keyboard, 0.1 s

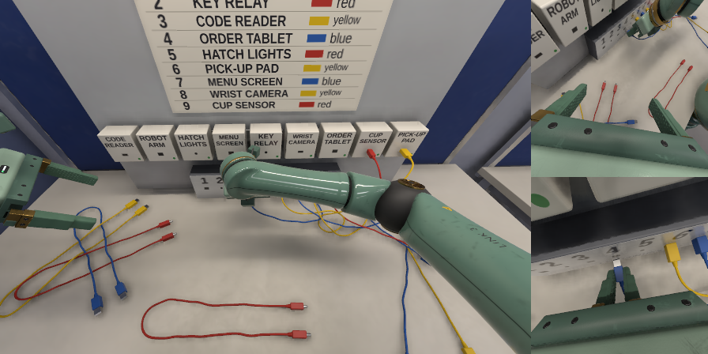R -44 444 384, 0 86 51, 100 -2 3, 14. L -334 288 237, 55 77 32, 50 0 -87, 110. Base. Head -3 44. Camera 503, 0 70 72, 100 0 0

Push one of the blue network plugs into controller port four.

R> r1 w1 k1 x14
